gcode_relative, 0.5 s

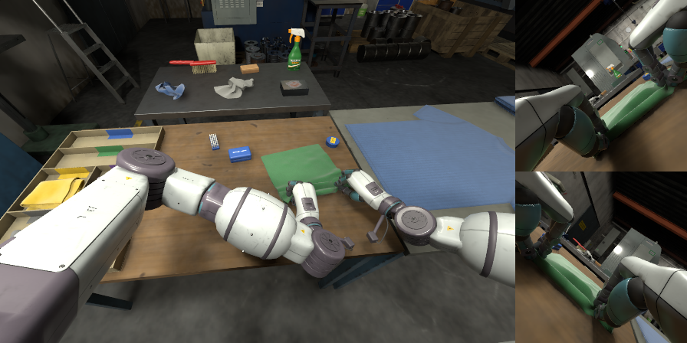R 585 -350 831, 61 10 -79, 74 30 61, 0, tips 21 46 154, 29 64 155, 6 61 154. L 558 -171 831, 61 11 -79, -79 4 -61, 0, tips 22 -43 154, 30 -62 155, 6 -63 154. Base. Head -6 50. Camera 204 -7 1408, 63 -6 -77, -10 -100 0

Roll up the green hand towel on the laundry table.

T1 G91 G1 X3.1 Y1.7 Z7.6 A-1.6 B8.0 C-0.1 S0.2
T2 G91 G1 X3.2 Y1.2 Z7.9 A-1.4 B7.9 C-0.1 S0.0
